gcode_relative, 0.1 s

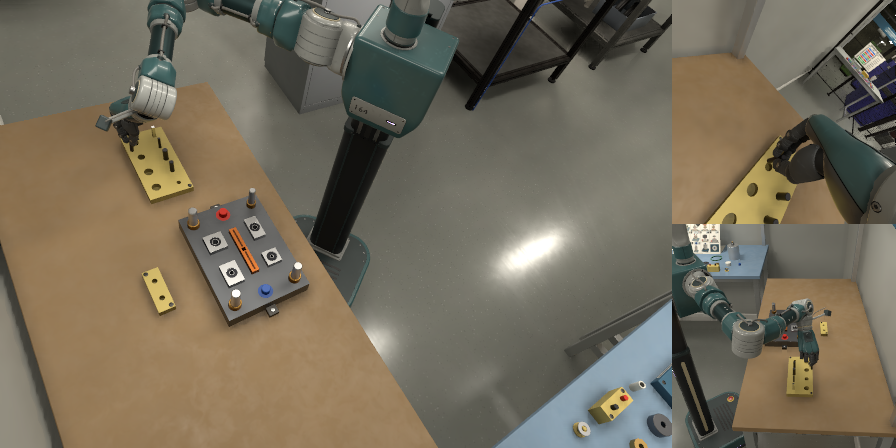R 341 -492 109, 0 0 -100, -35 -94 0, 0, tips 16 38 125, 24 52 125, 7 53 125, -10 41 61, -21 40 55. Base. Camera 934 80 980, -58 -4 -81, -37 91 21

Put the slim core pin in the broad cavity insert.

G91 G1 X22.4 Y2.0 Z6.3 A0.0 B0.2 C3.2 S0.0
